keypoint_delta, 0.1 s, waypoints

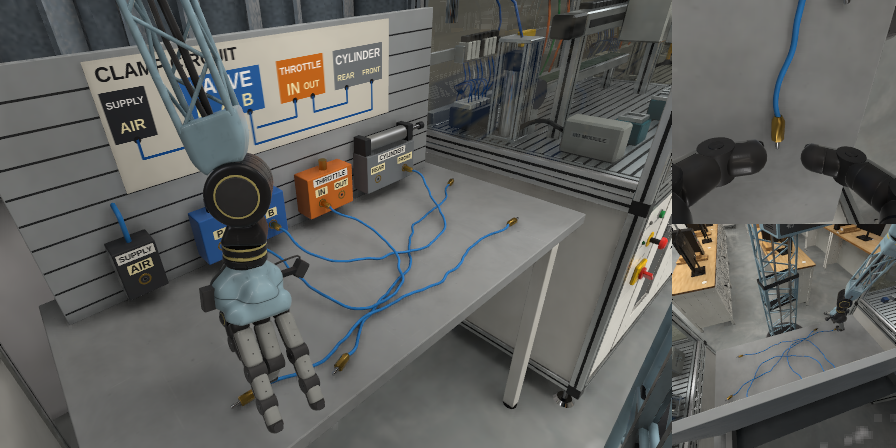R -155 490 423, -7 98 -18, 61 -10 -78, 26, tips 0 -26 158, 30 124 157, 0 24 160, -30 122 159. Base. Camera 555, -3 51 86, 100 6 0

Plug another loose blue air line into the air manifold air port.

R500530500504499495496501505t500502499i500499501m500496498r500502498 B500500500
